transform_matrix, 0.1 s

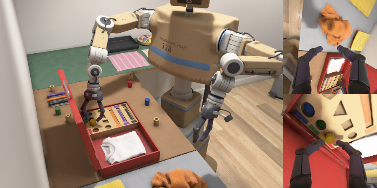R 554 -155 86, 23 11 -97, -43 90 0, 34, tips 0 -26 146, 0 25 147. L 452 352 186, 43 -4 -90, 89 -10 44, 40, tips 0 28 146, 0 -28 147. Base. Camera 1200 677 905, -64 -53 -55, -64 77 1
right matrix: -0.871 -0.432 0.235 0.554 -0.417 0.902 0.112 -0.155 -0.260 -0.001 -0.966 0.086; gripper: 0.034; thumb: 0.000 -0.026 0.146; index: 0.000 0.025 0.147
left matrix: 0.105 0.895 0.434 0.452 0.994 -0.099 -0.036 0.352 0.010 0.435 -0.900 0.186; gripper: 0.040; thumb: 0.000 0.028 0.146; index: 0.000 -0.028 0.147
base: 0.000 0.000 0.000

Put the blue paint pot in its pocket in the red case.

right matrix: -0.830 -0.512 0.222 0.532 -0.494 0.859 0.135 -0.158 -0.259 0.002 -0.966 0.109; gripper: 0.035
left matrix: 0.105 0.895 0.434 0.452 0.994 -0.099 -0.036 0.352 0.010 0.436 -0.900 0.186; thumb: 0.000 0.029 0.146
